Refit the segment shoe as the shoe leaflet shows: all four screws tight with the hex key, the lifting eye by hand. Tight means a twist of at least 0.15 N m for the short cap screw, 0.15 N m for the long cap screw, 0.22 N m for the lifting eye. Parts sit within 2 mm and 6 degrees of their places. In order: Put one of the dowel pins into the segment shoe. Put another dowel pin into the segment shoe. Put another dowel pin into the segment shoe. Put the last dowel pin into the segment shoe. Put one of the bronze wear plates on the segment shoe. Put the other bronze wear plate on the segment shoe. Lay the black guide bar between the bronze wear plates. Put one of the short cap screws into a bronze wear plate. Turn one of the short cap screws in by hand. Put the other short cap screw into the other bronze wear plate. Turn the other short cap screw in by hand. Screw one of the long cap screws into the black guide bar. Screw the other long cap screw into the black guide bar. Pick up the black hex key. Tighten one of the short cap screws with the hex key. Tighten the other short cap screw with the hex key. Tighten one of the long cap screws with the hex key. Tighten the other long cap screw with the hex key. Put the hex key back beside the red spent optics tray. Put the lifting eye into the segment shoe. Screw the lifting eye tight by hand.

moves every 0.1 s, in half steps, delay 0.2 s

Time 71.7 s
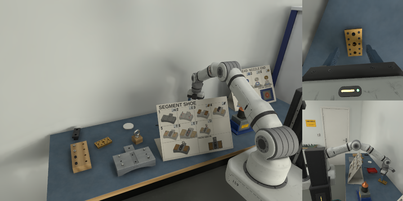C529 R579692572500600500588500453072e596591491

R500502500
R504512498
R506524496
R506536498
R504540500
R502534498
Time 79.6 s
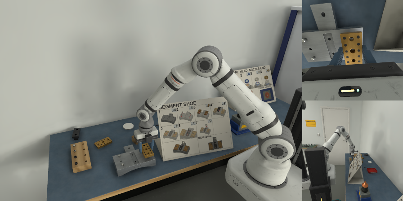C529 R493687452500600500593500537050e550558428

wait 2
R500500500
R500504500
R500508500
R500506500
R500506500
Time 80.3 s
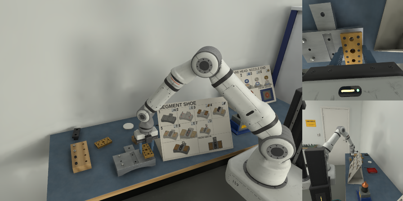C529 R493688452500600500593500537050e549559428

R500506500
R500506500
R500506500
R502504500
hold
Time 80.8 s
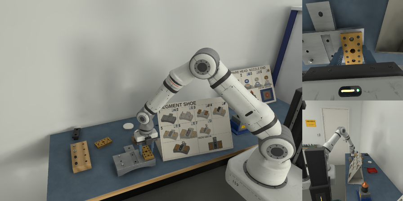C529 R493691452500600500593500537050e548560429

R500500500
hold
R500500500
R500496500
hold
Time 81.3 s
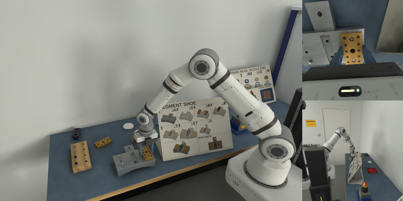C529 R493691452500600500593500537050e548561429

hold
hold
R500500500500500500512
hold
hold
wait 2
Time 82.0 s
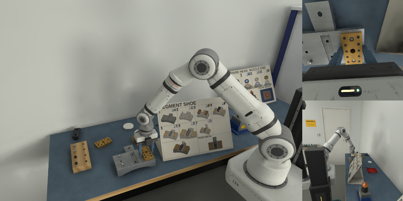C529 R493691452500600500593500537057e548561429

hold
R500496500
R502482500
R500470502
R492460506
R482456513
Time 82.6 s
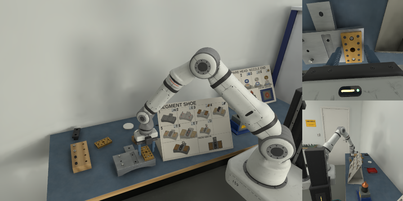C529 R493689452500600500593500537062e548560428

R471458521500498500500
R461458529
R455450538500498500500
R456442548
R470436557500496500500
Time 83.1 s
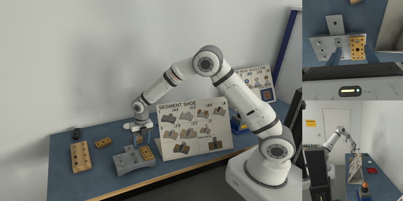C529 R486677458500600500592500538062e551558428

R486436562
R500442562500496500500
R510446562502496500500
R520444569502496500500
R529442573500496500500
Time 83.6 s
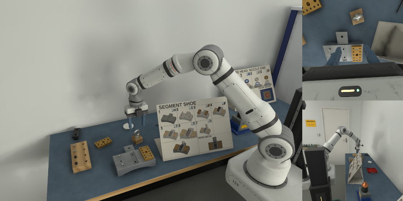C529 R481662472500600499591500541062e552558433

R543450578500496500500
R557464574
R574484567500498500500
R584498559500498500500
R590508553
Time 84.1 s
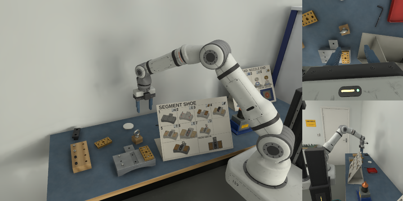C529 R492649493500600500590500544062e560555440

R592514549502498500500
R592514547
R592514547500498498500
R592514547
R592514547
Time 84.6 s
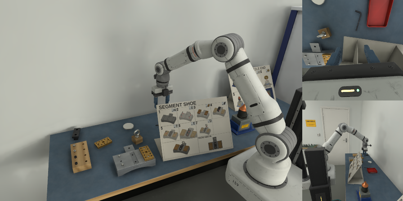C529 R517651507499600500589501546062e572550445

R588510545500498500500
R581506541
R569502533502498498500
R555500524502498498500
R537498517
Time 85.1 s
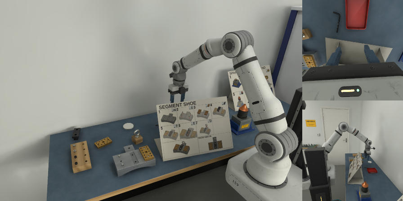C529 R541654519499600500588501547062e583548450

R524500511500498500500
R512500504
hold
hold
hold
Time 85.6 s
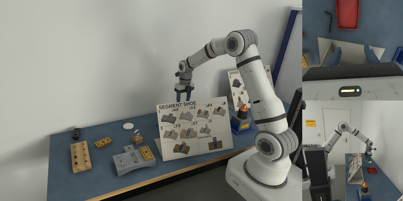C529 R548654522499600500587501548062e587547452

B500500498
B500500487
B500500472
R502500502 B500500460
B500500461
hold
B503500484
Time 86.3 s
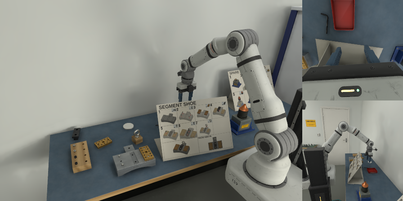C529 R553654525499600500589500545062e589547453

R496500498 B508501490
B512501493
B516501494
B520501494
B525501494
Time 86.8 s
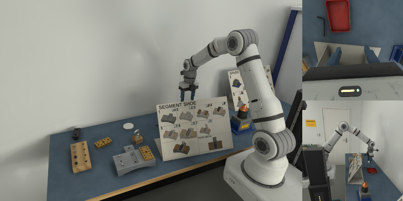C529 R555654527499600500591501542062e588547454

B529501494
R498500500 B533500494
B537500494
B540500494
B544500494
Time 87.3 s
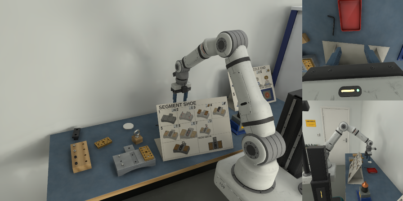C529 R542654521499600500591501542062e575547448

B547500494
B549499494
B552499494
B554499495
B556499495
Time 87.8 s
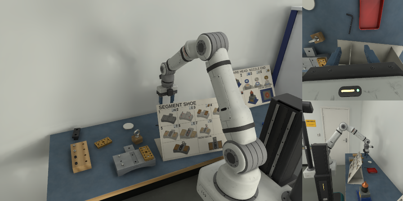C529 R520654511499600500591501541062e553547438

B557499496
B558499496
B559499496
B559498496
B559499497
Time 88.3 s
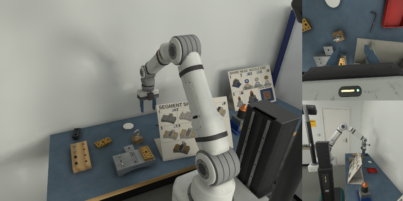C529 R492654499499600500591501541062e525547426

B559499499
B558499500
B557499500
B556499501
B553499501
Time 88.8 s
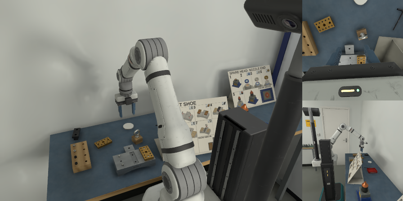C529 R464654486499600500591500541062e496547413

B551499501
B549499501
B546499501
B543499502
B540499502
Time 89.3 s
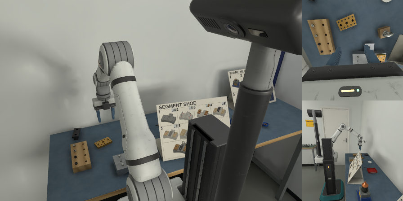C529 R438654475499600500591500540062e470547401

B536499502
B532499502
B528499502
B524499502
B520499502
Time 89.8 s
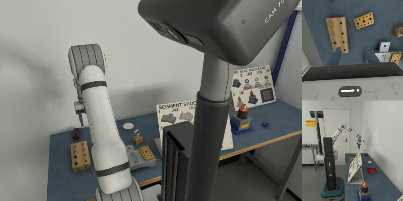C529 R419654466499600500591500540062e451547393

B516499502
B511499502
B506499502
hold
hold
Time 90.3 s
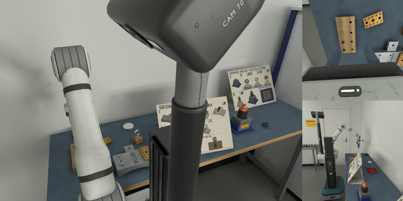C529 R410654462499600500591500540062e442547389

R502504504500506500510 B500500500
R504510506500512500500
R508514510500516500500
R511518514500522500500
R513522518500528500500
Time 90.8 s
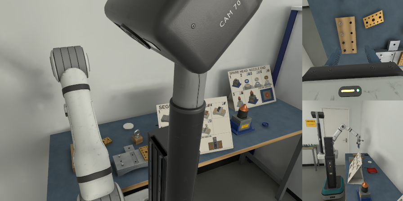C529 R410655463500600500593500536070e442548389

R515526521500532500500
R515530523500534500500
R515530523500534500500
R515530523500536500500
R517528523500536500500
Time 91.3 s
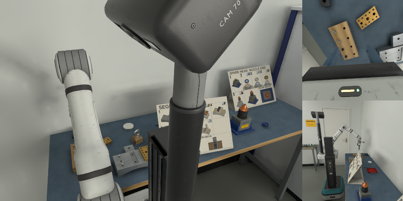C529 R413662468500600500599500511072e442552395

R517530523500534500500
R517530523500534500500
R515530523500536500500
R515530523500536500500
R517530523500536500500
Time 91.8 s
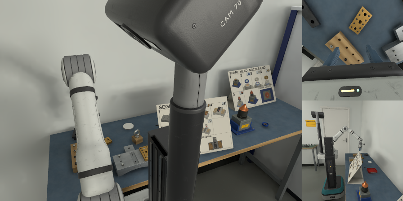C529 R418670474500600500597500478072e442558402

R517528523502534500500
R515530523502534500500
R515530523500536500500
R515528523500534500500
R515526521500532500500
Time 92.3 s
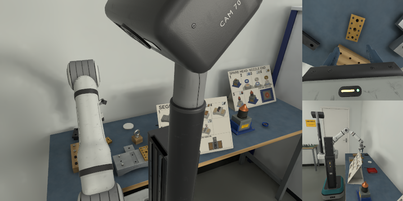C529 R422678480500600500585500447072e444564408

R513522517500526500500
R509522514500522500500
R506526510500516500500
R506534506500510500500
R504532504502506500500
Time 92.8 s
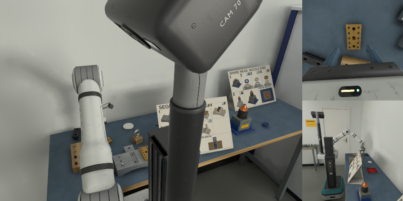C529 R426685485500600500567500425072e445570413

R500526502
R498514498500500500500
hold
R500500500
hold
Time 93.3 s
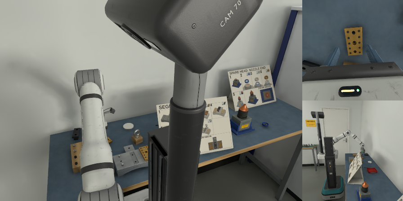C529 R427692486500600500563500422072e444574416

R502502500
R506510498
R512522498
R510534498
R504540498
R500534500
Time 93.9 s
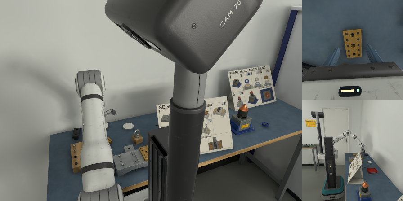C529 R428696486500600500563500422072e445576417

R500524500
R500512500
hold
hold
R500500500500500500460
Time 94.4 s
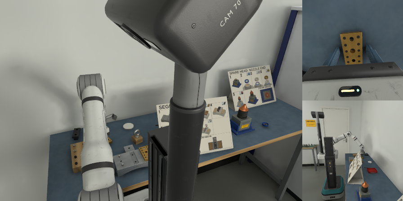C529 R429702485500600500563500422072e445580419

R500500500500500500460
R500500500500500500460
R500498500500500500460
R500498500500500500460
R500498500500500500490
R500490500500500500490
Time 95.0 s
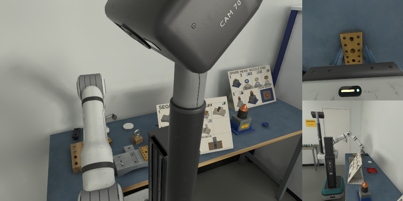C529 R429702485500600500563500422050e444580419

R500474500500500500490
R500462500
R500460500
R500470498
R500482500
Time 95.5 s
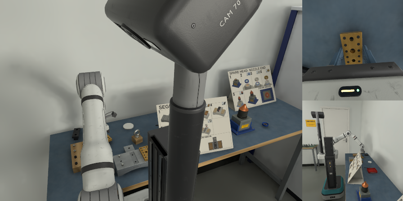C529 R429698485500600500563500422050e445577418

hold
hold
hold
R504494494502494500500
R508490488502488500500
R513484482500482500500
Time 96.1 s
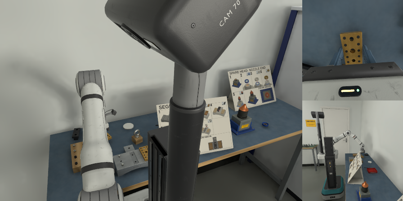C529 R429695486500600500563500422050e445575417

R517480479500476500500
R521478475500470500500
R523474471500464500500
R525472467498464500500
R525472465500464500500
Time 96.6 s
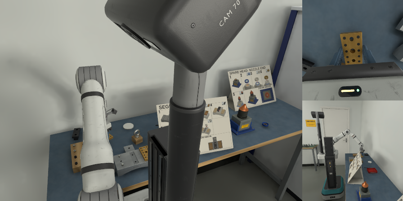C529 R432692481500600501577501436050e447570413

R523474467500468500500
R521474469500472500500
R521476471500476500500
R521476469500476498500
R526474459500472498500
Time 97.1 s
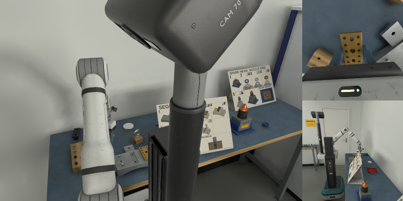C529 R439685472499600500593501463050e451561407

R532472447500468500500
R538470433500466500500
R543470424498464500500
R543472422498462500500
R541476427500462500500
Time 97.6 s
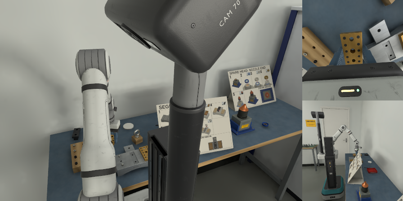C529 R446679459499600501599501490050e456551397

R534488443500466500500
R528498459500470498500
R521506475498472498500
R517510485500476500500
R512520490500484500500
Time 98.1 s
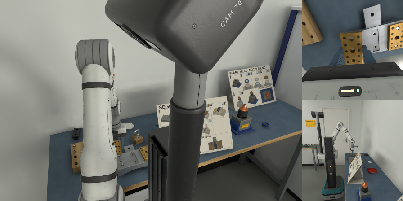C529 R456675442499600500597501523050e461542386

R508530492500490500500
R502532496500494500500
R500524498
R500512498
hold
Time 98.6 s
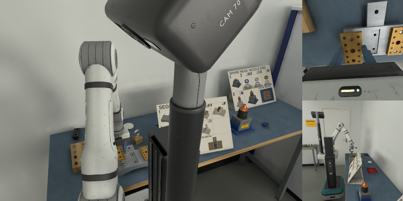C529 R459682439499600500593501537050e462544389

hold
hold
R506502498
R514508497498500498500
R512512496
R504512500
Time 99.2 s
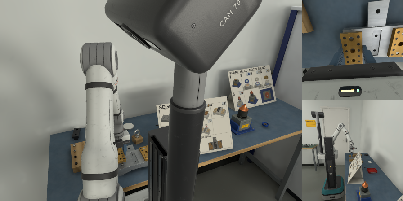C529 R460684439499600500593501537050e463546391

R500506500
hold
hold
hold
R500502498
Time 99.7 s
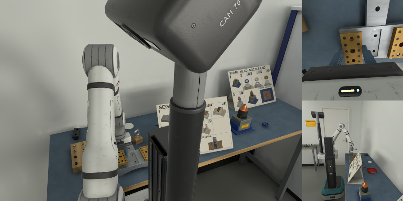C529 R461687439500600499593500537050e463547393

R502506498502500500500
R502508498
R500506498
R500506500
R500506500
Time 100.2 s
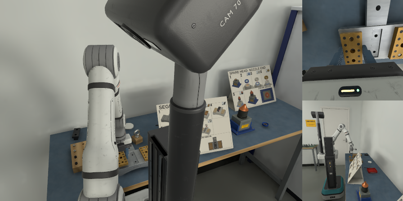C529 R461689438500600500593500537050e463548394

R500506500
R500506500
hold
R500500500
hold
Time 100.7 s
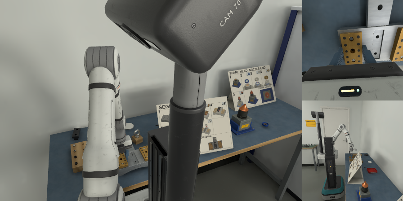C529 R461691439500600500593500537050e463549396

hold
R500496500500500500500
hold
hold
hold
R500500500500500500512
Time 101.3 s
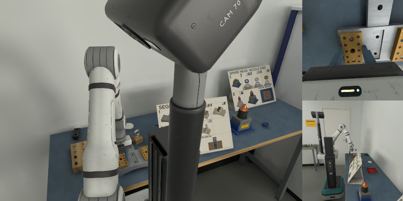C529 R461691439500600500593500537050e463549396

hold
hold
hold
R500496498
R500484498
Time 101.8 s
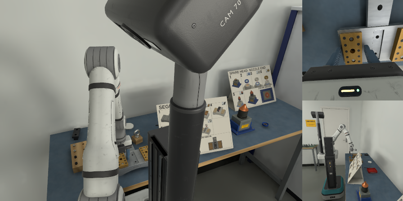C529 R461691439500600500593500537062e463549396

R498474502
R492468508502502500500
R482470513
R465476523500504500500
R451482534500506500500
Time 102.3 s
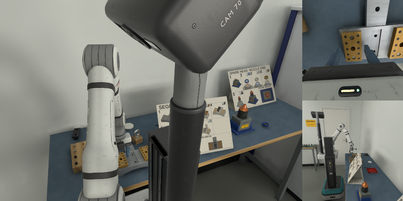C529 R461686439500600500593500536062e463547393

R436484548500508500500
R426482555500510500500
R420480557500510500500
R422482557500508500500
R430484553500508502500
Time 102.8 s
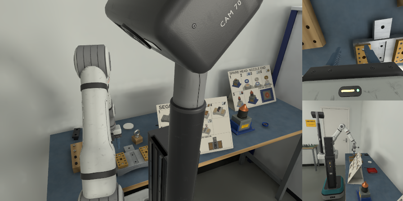C529 R449681448500600500595500532062e456548394

R440488546500506502500
R455494536
R465498529
R467500529
R463500533
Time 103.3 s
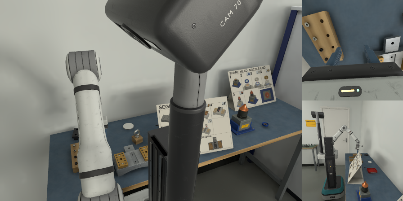C529 R429677463500600500597500525062e447554399

R452502542500502500500
R442502552
R430504559502502500500
R424504565502504500500
R419506567500504500500
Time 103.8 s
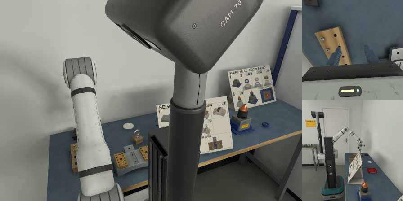C529 R418678474500600500597500524062e441561405

R421508569500504500500
R423512567502506502500
R428514565502506502500
R434514560500506500500
R446518550500506500500
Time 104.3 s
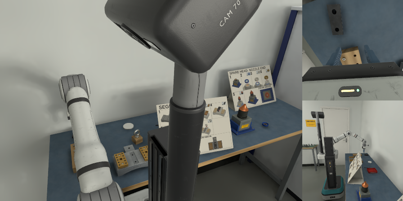C529 R397680492500600500598500520062e430581415

R461526535502504502500
R475530523502504502500
R488530512
R496526504
R500512502
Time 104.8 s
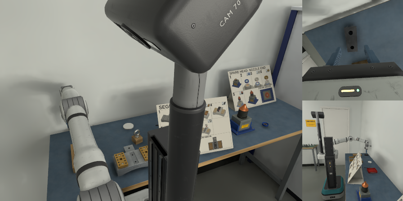C529 R384686504500600500599500515062e423607422

hold
hold
R500502500
R500512500
R500524502500498500500
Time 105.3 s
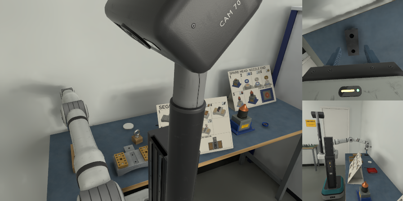C529 R383689505500600500599500515062e423610423

R500534502
R500536502
R500530502
R500522500
R500510500
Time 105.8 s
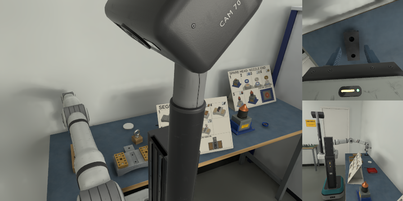C529 R383696505500600500599500516062e422615423

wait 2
R500500500500500500460
R500500500500500500460
R500500500500500500460
hold
R500500500500500500460
